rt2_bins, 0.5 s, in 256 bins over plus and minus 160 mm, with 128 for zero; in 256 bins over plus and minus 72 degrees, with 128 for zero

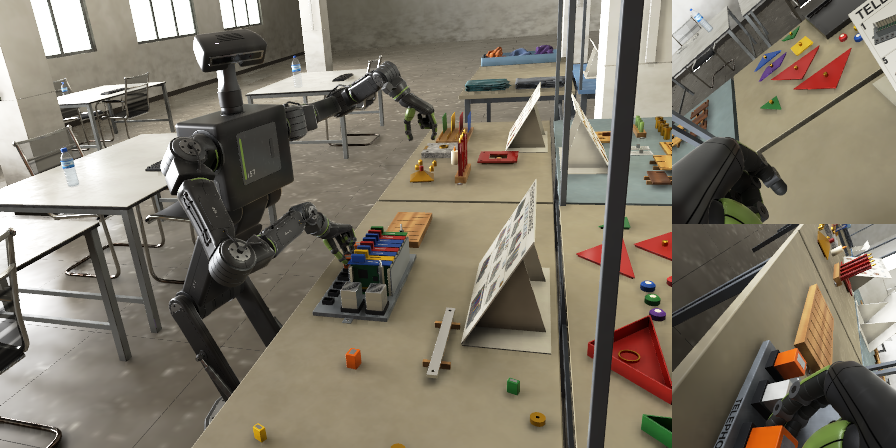R 295 98 52, 39 14 -91, -20 98 7, 18, tips 15 29 124, 24 62 126, 7 63 125, -10 43 55, -22 42 51. L 379 450 335, 0 -1 -100, -94 -34 0, 35, tips 15 -12 124, 15 -81 126, 6 -43 74, -10 -41 66, -22 -39 59. Base. Camera 1171 -1151 756, -55 75 -36, 83 55 -10

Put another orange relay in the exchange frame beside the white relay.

0 128 129 117 125 130 128 247 129 128 128 128 127 128 128 128 128 128 128 128 128 128 128 128 128 128 128 128 128 163 128 128 128 128 128 128 128 128 128 128 128 128 128 128 128 128 128 128
